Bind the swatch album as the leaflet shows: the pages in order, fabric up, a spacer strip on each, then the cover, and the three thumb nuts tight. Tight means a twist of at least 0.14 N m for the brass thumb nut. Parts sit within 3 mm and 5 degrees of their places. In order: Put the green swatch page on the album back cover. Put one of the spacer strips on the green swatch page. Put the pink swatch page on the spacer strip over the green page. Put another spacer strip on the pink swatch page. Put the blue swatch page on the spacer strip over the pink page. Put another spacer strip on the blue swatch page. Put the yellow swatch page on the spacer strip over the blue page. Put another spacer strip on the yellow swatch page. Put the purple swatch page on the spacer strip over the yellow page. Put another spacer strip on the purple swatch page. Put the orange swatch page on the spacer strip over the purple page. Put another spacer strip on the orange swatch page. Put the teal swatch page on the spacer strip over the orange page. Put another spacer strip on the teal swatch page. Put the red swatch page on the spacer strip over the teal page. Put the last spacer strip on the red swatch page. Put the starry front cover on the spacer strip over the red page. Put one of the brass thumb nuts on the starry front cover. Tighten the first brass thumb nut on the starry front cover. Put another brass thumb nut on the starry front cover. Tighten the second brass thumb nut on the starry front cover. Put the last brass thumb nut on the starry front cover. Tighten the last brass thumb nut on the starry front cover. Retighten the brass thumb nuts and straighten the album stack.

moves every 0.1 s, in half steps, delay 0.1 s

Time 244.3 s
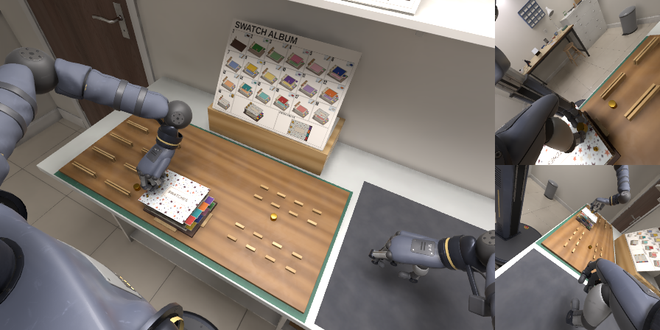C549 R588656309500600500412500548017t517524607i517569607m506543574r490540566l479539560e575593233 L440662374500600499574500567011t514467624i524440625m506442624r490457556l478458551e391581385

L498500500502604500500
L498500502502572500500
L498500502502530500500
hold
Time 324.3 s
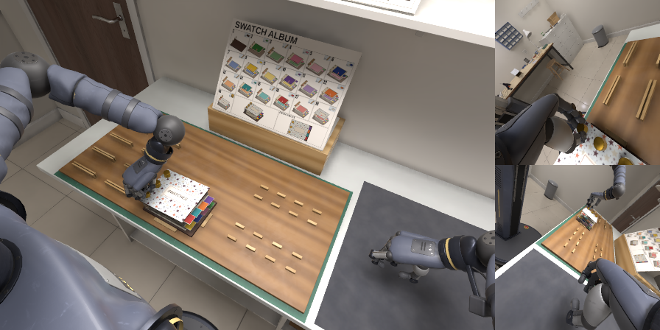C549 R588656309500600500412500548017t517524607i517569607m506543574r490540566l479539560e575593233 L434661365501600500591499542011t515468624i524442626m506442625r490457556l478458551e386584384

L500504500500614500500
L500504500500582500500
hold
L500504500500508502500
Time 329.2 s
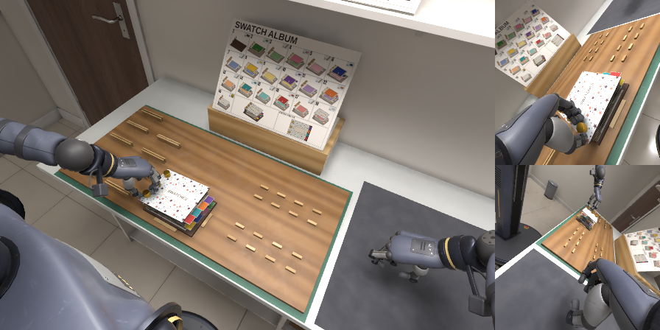C549 R588656309500600500412500548017t517524607i517569607m506543574r490540566l479539560e575592234 L434661365500600500419500442016t515469625i524438626m506438626r491460566l479461559e336591359

L502498500500488500500t500500499i499506500m500506500
L502500500500512500500t500500499i500501499m500506499
L500502500500540502500t501491498i500503499m500502499
L498502498500558502500t502483496i499504498m500503497r500500498l500499498
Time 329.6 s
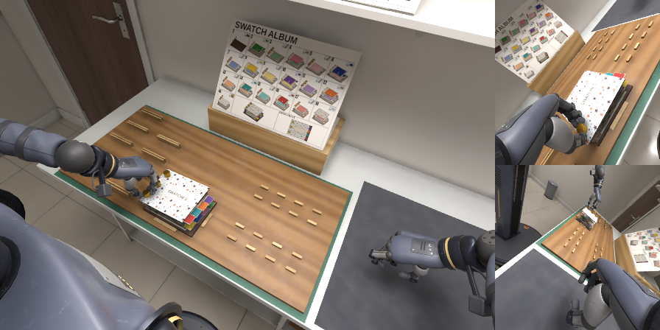C549 R588656309500600500412500548017t517524607i517569607m506543574r490540566l479539560e575592234 L434661365500600500417500444015t515471625i524441626m506442626r491460566l479461559e336591359

L498500498500564500500t502478493i498508497m500506496r500500497l501500497
L500500500500564498500i498509497m500507496l501500497
L502500500500566500500t501481494m500508497r500500497l501500497
L502498498500568500500t501482494r500500497
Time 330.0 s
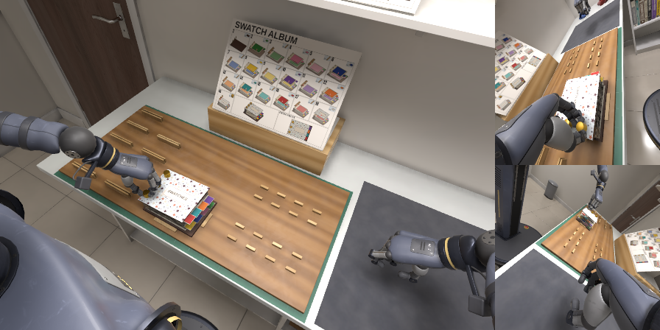C549 R588656309500600500412500548017t517524607i517569607m506543574r490540566l479539560e575592234 L434662365499600500401499488011t515467624i524440626m506441625r491460563l480461556e334589357

L502498498498568500500i498510497l500500498e525492526
L502500498498568500500r499500497l500500498
L500500498500578500500t501484495i499509497m500506497l500500498
L500500498500594500500t500482494r500499497l500499498
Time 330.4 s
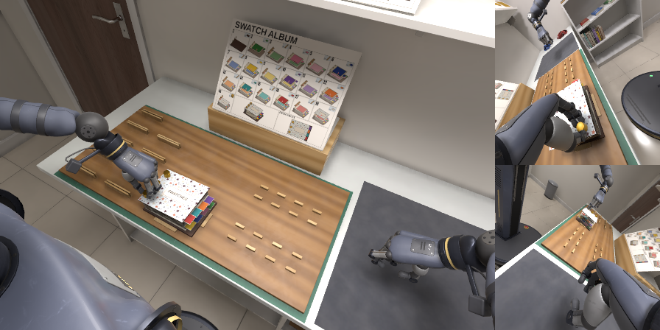C549 R588656309500600500412500548017t517524607i517569607m506543574r490540566l479539560e575592234 L434662365499600500408499538011t516467625i524440626m506442625r490460560l479461553e339587362

L500500498500604500500t500484495r500499498
L500500498498610500500t500486496i498507498m499505498l500499499e581504555
L498500498500612500500t501484495i498508497m499506497r500499499l500499499
L498500498500614502500t501482494i498509497m500507497
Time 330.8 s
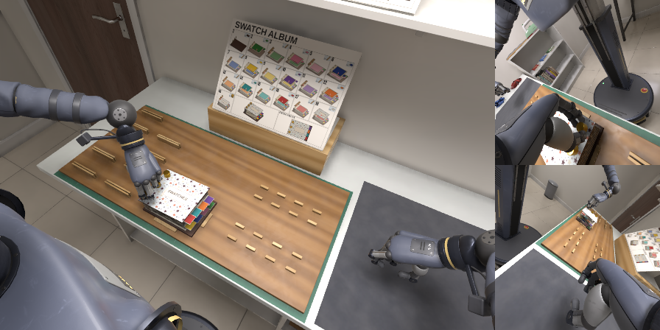C549 R588656309500600500412500548017t517524607i517569607m506543574r490540566l479539560e575592234 L434662365501600500461500592012t515467625i524440626m506441625r490460558l479460552e353589372

L498500500500614502500t501481494m500507497r500499499l500499499e594504539
Re500500500 L498500500502612502500r499499499
L498500500502612500500t501484495i498508497m500506497e591486526
L498500500502612500500t502483494i498509497m500507497r500498499
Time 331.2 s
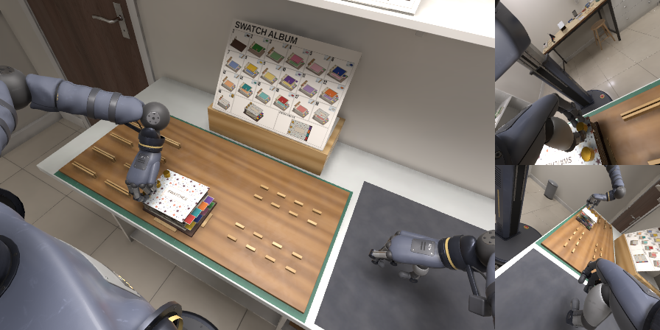C549 R588656309500600500412500548017t517524607i517569607m506543574r490540566l479539560e575592234 L434662365501600500543499590011t515467625i524440626m506441625r490458556l478459551e372590381

L498500500502612502500t501484495i498508497m500506498e573482514
L498500500500612502500t501486496m500505498
L500500500500612500500t502484495m500506497e556476505
L500500502500610500500t502482494i498509497m500507497e546456504
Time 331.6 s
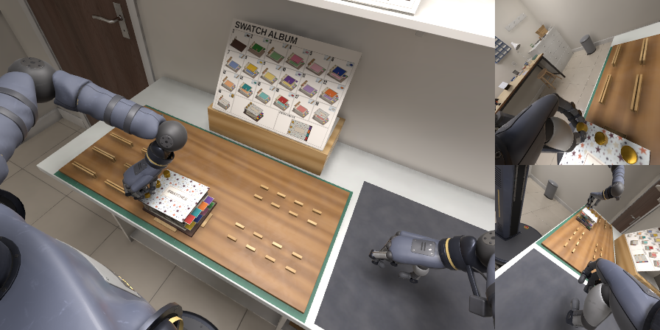C549 R588656309500600500412500548017t517524607i517569607m506543574r490540566l479539560e575592233 L434662364500600499596500527011t515467625i524440625m506441625r490457556l478459551e387587384

L498498502502590500500t502481494
L500498502502546500500
L500500502500512500500
hold
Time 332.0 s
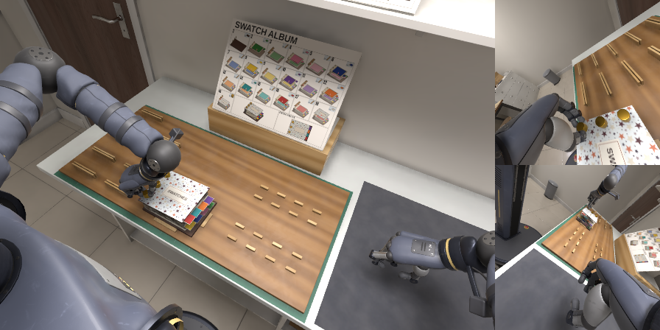C549 R588656309500600500412500548017t517524607i517569607m506543574r490540566l479539560e575592233 L434661364500600500597500475011t515467625i524440626m506441625r490457556l478459551e394581385

hold
L500500500500500500500
hold
hold
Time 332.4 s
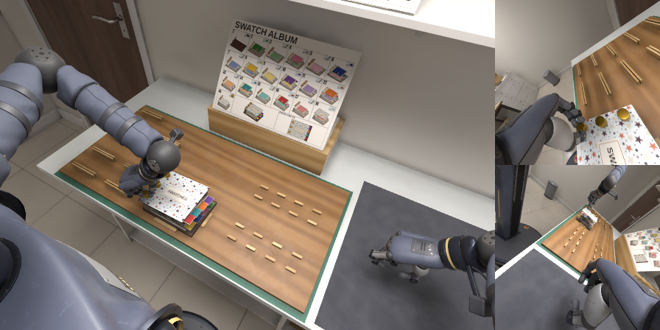C549 R588656309500600500412500548017t517524607i517569607m506543574r490540566l479539560e575592233 L434661364500600500597500475011t515467625i524440626m506441625r490457556l478459551e394581385

hold
L498500502500502500500t501488496i499506498m500505498
L498498502t500497499i500502499m500501499
L498496502500488500500t500501500i500499500m500499500
L500494502500468500500t500502500i500497500m500497500
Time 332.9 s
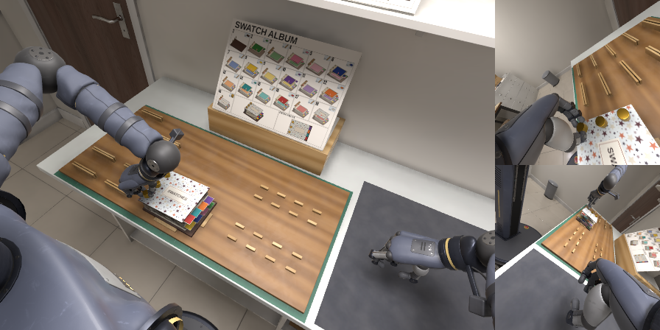C549 R588656309500600500412500548017t517524607i517569607m506543574r490540566l479539560e575592233 L434661364500600500597500475013t514468625i524440625m506441625r490457556l478459551e394581385

L500496502500444500500t500502500i500496500m500496500
L500498500500426500500t501504500i500495500m500495500r500501501l500500501
L500500500500410500500t501503499r500502504l500501503e468512500
L500502500500400500500l501503504
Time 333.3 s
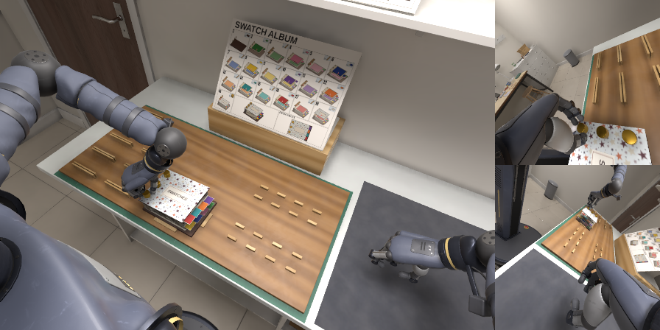C549 R588656309500600500412500548017t517524607i517569607m506543574r490540566l479539560e575592233 L434661365500600500598500520022t515472625i524435625m506435625r490457556l478459551e391583385

L500500500500398498500r500502506l501502505e446508495
L498500500500396498500r500500504
L498498500498396500500t500499500r500500504l500500502e431506487
L500500498498398500500l500500502
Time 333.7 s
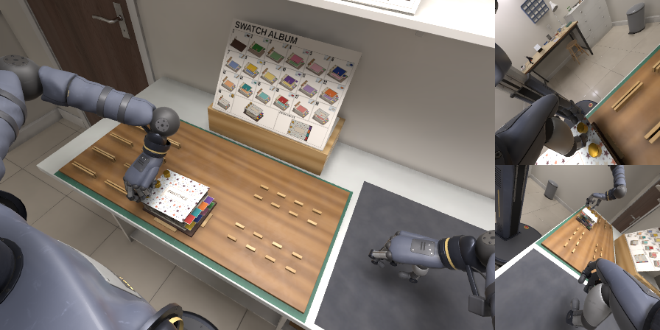C549 R588656309500600500412500548017t517524607i517569607m506543574r490540566l479539560e575593233 L434661365500600501555500583024t515473624i524434626m506434626r490459563l479461556e380585383

L500500500500398498500r500500502
L500500500500396498500r500500502l500500502e409502468
L500498500500396498500
L500500498500396500500r500501501l500500501
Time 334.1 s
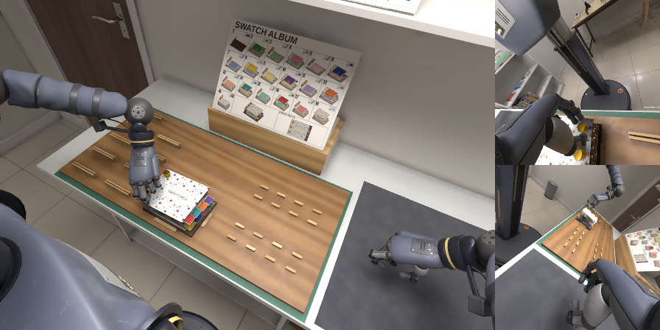C549 R588656309500600500412500548017t517524607i517569607m506543574r490540566l479539560e575592233 L434661365500600500480500598023t515472624i524434626m506434626r490459565l479461559e363586378

L498500498500396500500e414494450
L498500498502398498500
L498500498502408498500
L500500498502416498500
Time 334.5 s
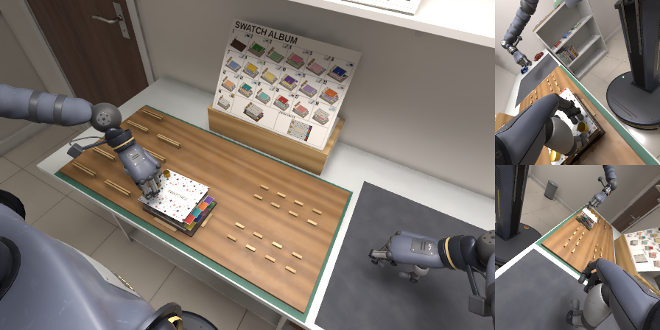C549 R588656309500600500412500548017t517524607i517569607m506543574r490540566l479539560e575592233 L434661365499600500417499556023t515472624i524434626m506434626r491460566l478461559e346585368

L500498498502422498500
L500498498500428498500
L500500498500432500500
L500500498500434500500e486514482
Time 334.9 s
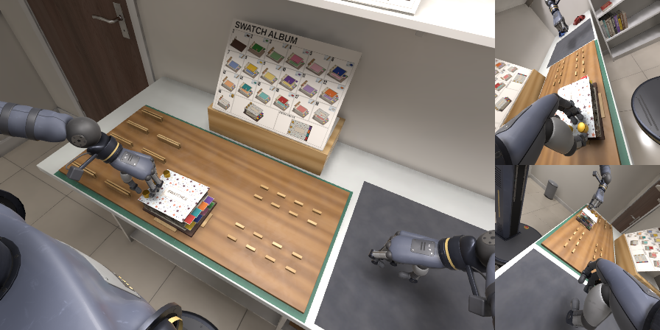C549 R588656309500600500412500548017t517524607i517569607m506543574r490540566l479539560e575592233 L434661365499600500400499503023t515472624i524434626m506434626r490460566l478461559e336586359

L500502500500432500500
L500504502500434500500e498522498
L502502502500448498500
L502502502500466498500
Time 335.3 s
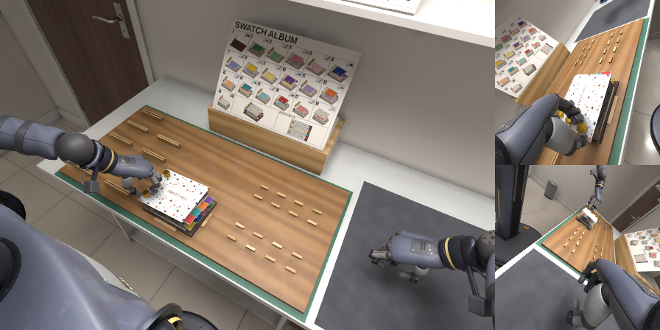C549 R588656309500600500412500548017t517524607i517569607m506543574r490540566l479539560e575592233 L434661365499600499410499457023t515472624i524434626m506434626r491460566l478461559e335589357

L502500502502484500500
L500500500
L500500498500500500500
hold
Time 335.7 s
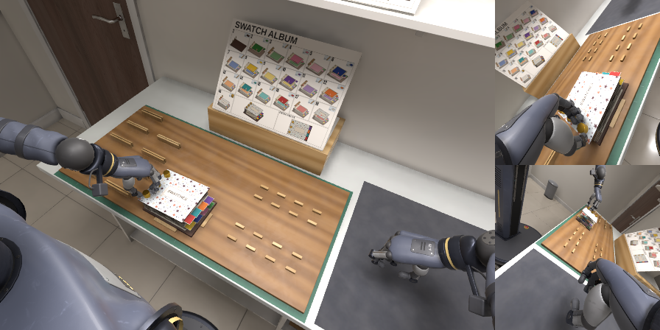C549 R588656309500600500412500548017t517524607i517569607m506543574r490540566l479539560e575592233 L434661365500600500415500447023t515472624i524434626m506434626r490460566l478461559e336591358

L500500500500496500500t500496500i500506500m500505500
L500502500500482500500
L500504498500474498500t500496500i500506500m500506500
L500504498500488498500t500501500i500506500m500506500
L502502500500512500500i500506500m500506500
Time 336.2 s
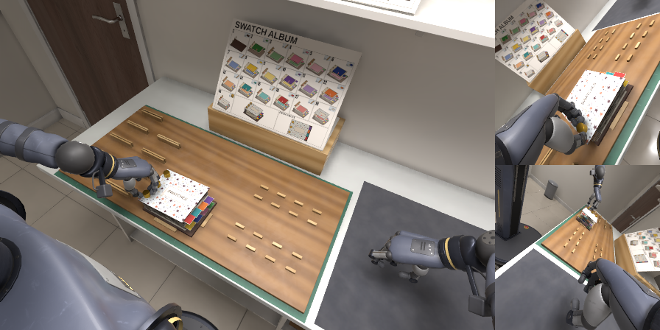C549 R588656309500600500412500548017t517524607i517569607m506543574r490540566l479539560e575592233 L434662365501600500422500437015t515470624i524440626m506440626r491460566l478461559e337592359

L500502498500540502500m500500499
L498502498498558502500t501492498i499502498m500502498
L496500497498564500500t501485496i498504497m500505497r500500497l501499498
L498500498500566498500t501481494i498508496m499509496
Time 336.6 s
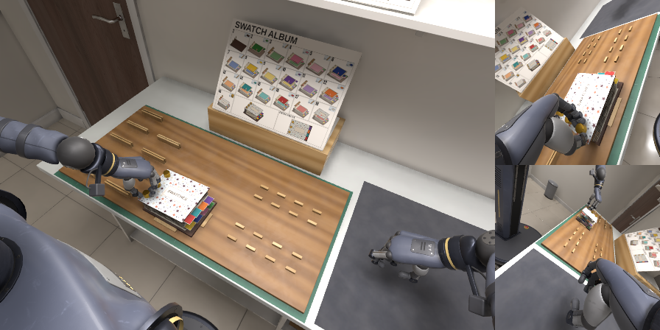C549 R588656309500600500412500548017t517524607i517569607m506543574r490540566l479539560e575592233 L434662365499600499409499459014t515471624i524443626m506441625r491460566l478461559e335590358

L500498500500566498500t501484495r500500497l501499497
L500498500500566500500r500500497e516488518
L502498500500568500500i498509497l500500498
L502498500500568498500t500485495r500500497l500500498
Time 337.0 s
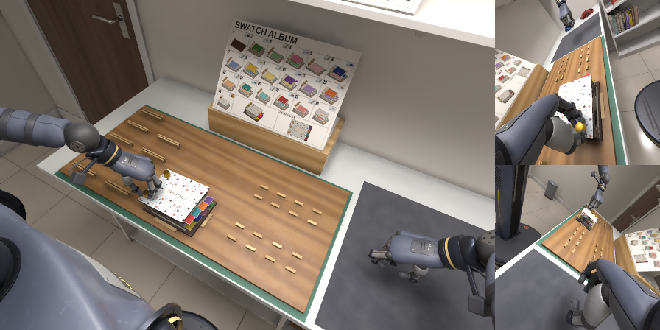C549 R588656309500600500412500548017t517524607i517569607m506543574r490540566l479539560e575592233 L434662364499600500400499507011t516468624i524442625m505442625r491460562l479460556e336588359

L500498498500578498500
L500500498500594500500t498484495r499500497l500499498
L500500498500604502500
L500498500498610500500r500499498l500499498e581504555
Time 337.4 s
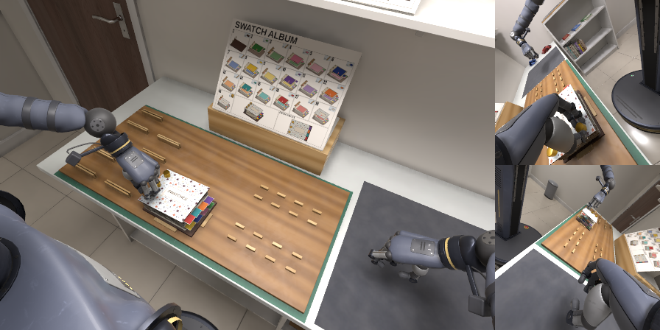C549 R588656309500600500412500548017t517524607i517569607m506543574r490540566l479539560e575592233 L434662364500600500427499569011t516468624i524443625m505442625r490460559l479459553e348590369

L500498500498612500500
L500498498500614500500
L500500498502614500500r499499499l500499499e596502539
L500500498502612502500
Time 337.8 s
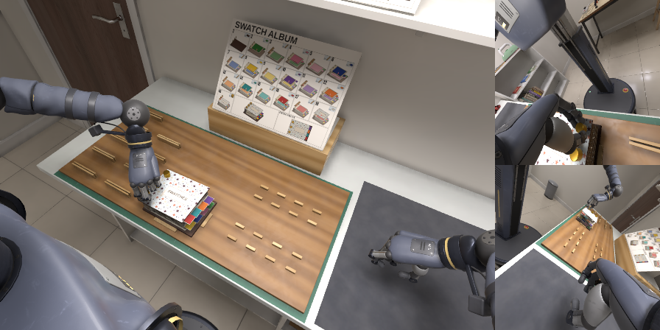C549 R588656309500600500412500548017t517524607i517569607m506543574r490540566l479539560e575592233 L434662364500600500492500600011t516468624i524443625m505442625r491459557l479459552e362591377

L502500500502612502500e591480528
L500500500502614502500t498484495m501507497r500498499
L500498498502614500500e575486512
L500498500500612500500
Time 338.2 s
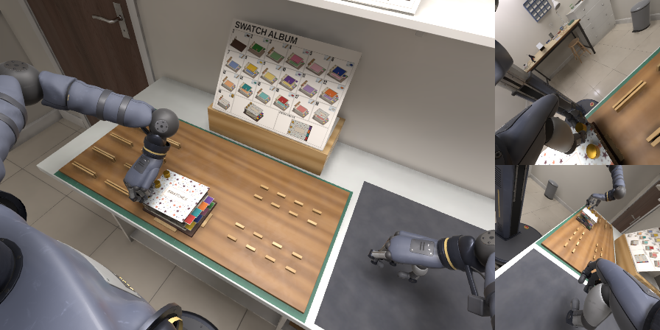C549 R588656309500600500412500548017t517524607i517569607m506543574r490540566l479539560e575593233 L434662364500600500569500572011t516468624i524443625m506442625r490458556l478458551e381588383

L500500500502612500500e554482505
L500500500502612500500e552460503
L500498500502592500500
L498498500502548500500
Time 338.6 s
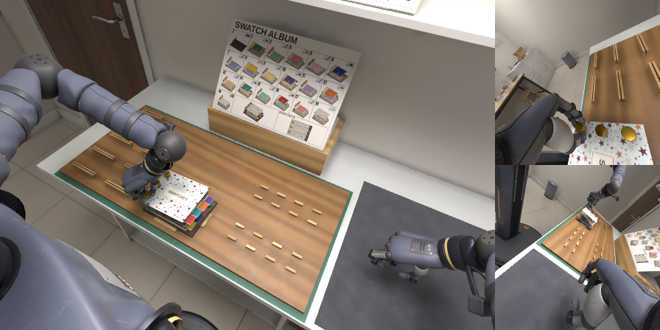C549 R588656309500600500412500548017t517524607i517569607m506543574r490540566l479539560e575593233 L434662364500600500600500497011t514468624i524443625m507441625r490457556l478458551e393583385

hold
L498500500500502500500
hold
hold
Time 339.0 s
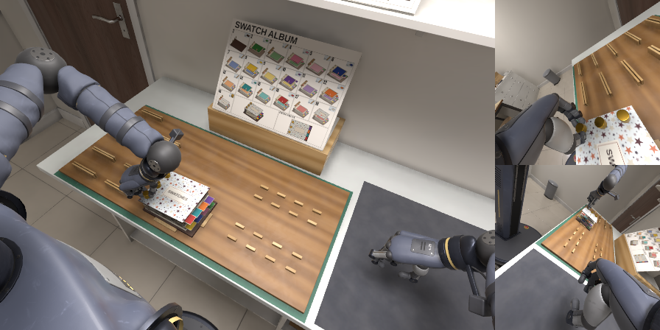C549 R588656309500600500412500548017t517524607i517569607m506543574r490540566l479539560e575593233 L434662364500600500597500476011t514469624i524443625m507441625r490457556l478458551e394581385

L498500500500502500500t500491498i499504499m500505498
L498498500500504500500t500499500i500501500m500501500
L500496500502490500500t500501500i500499500m500499500
L500494500502470500500t500502500i500497500m500497500
